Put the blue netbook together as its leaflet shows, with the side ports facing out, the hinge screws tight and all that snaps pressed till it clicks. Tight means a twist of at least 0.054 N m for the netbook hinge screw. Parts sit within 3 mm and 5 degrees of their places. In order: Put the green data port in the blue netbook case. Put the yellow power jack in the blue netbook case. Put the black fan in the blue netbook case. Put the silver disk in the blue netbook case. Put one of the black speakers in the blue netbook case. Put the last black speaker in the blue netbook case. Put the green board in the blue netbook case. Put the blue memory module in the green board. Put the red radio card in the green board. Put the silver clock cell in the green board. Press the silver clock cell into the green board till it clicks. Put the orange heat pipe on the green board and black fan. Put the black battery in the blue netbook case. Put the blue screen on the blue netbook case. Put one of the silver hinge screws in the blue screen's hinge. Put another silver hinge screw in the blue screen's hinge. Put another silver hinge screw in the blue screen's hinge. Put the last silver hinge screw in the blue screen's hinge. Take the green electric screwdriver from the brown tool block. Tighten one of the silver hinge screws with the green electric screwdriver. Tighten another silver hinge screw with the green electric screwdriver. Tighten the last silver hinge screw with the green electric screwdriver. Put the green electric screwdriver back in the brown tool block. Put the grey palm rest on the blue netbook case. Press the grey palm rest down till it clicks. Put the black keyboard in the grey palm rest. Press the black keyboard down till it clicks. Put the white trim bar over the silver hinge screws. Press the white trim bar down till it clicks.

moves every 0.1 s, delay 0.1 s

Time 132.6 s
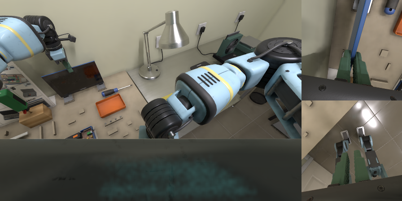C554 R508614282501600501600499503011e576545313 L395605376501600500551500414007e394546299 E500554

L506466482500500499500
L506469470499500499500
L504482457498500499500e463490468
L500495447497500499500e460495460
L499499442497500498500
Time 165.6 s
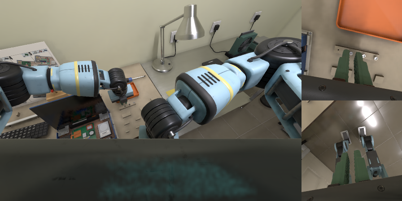C554 R508614282501600501600499503011e576545313 L464639347493599516590500543011e404556304 E500554

L500515499
L500517500
L500513501
L500508500
hold
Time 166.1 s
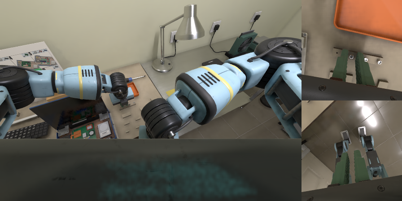C554 R508614282501600501600499503011e576545313 L464645347493599516591500542016e405559304 E500554

hold
hold
L500500500500500499484
hold
hold
L500500500
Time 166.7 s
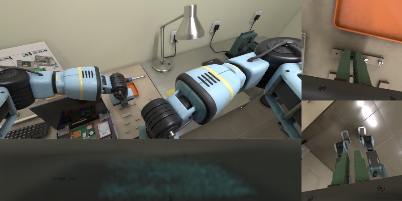C554 R508614282501600501600499503011e576545313 L464646347494599516591499542007e405559304 E500554

L500495500
L500488500
L498477498
L496468492
L488471481
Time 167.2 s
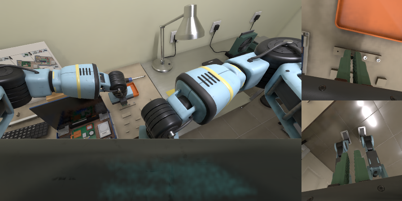C554 R508614282501600501600499503011e576545313 L463640346494599516591499542007e403557303 E500554

L478484466
L468495459e463491479
L460499461
L454501466
L451500471
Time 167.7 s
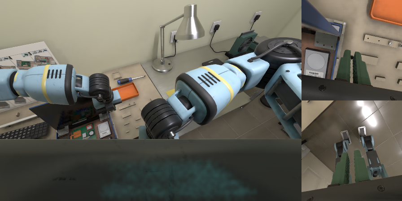C554 R508614281501600501600499503011e576546313 L450632329494599516591499542007e386550294 E500554

L450501474
L449501475
L449501475
L450500475
L449501475500499501500
